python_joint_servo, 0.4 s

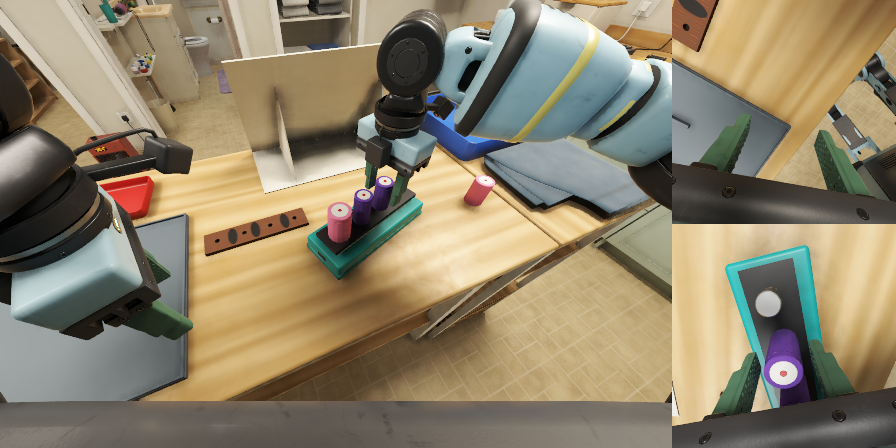R joints 131 24 -87 92 98 -96 -63, 529 -87 100, 1 0 -100, -75 -66 -1, 50. L joints 152 51 -89 141 -60 91 41, 306 184 146, 0 0 -100, -75 -66 0, 66. Torso joints 328. Base. Head 0 51. Camera 216 0 383, 63 0 -77, 0 -100 0
right.servo_j([2.283, 0.421, -1.512, 1.607, 1.706, -1.681, -1.097])
right.gripper.move(0.050)
left.servo_j([2.647, 0.886, -1.554, 2.453, -1.046, 1.582, 0.724])
left.gripper.move(0.066)
torso.move(0.328)
base.move(0.000, 0.000, 0.000)
head.move(0.000, 0.885)

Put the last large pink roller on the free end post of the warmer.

right.servo_j([2.324, 0.494, -1.463, 1.570, 1.736, -1.762, -1.193])
right.gripper.move(0.054)
left.servo_j([2.647, 0.884, -1.554, 2.452, -1.047, 1.582, 0.725])
